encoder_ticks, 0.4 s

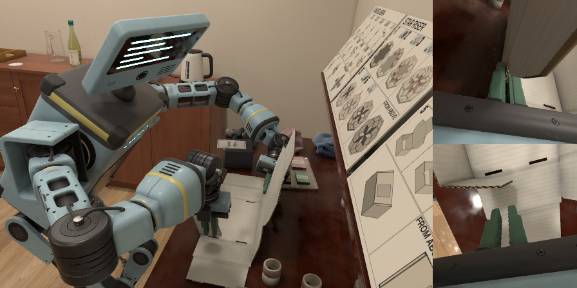R joints 127 51 -88 122 92 -82 -18, 459 -176 78, 8 16 -98, 100 -1 8, 12. L joints 130 36 -122 78 5 53 -94, 586 88 57, -9 -93 -36, -97 0 24, 2. Torso joints 281. Base. Camera 609 -873 669, -18 88 -43, 98 22 4
3496,2626,1050,3439,3098,1109,1839,12,3531,2458,656,2934,2105,2646,980,2,281,0,0,2048

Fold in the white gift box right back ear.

3455,2689,1099,3327,3217,1186,1652,0,3531,2460,657,2938,2104,2643,977,0,279,0,0,2048
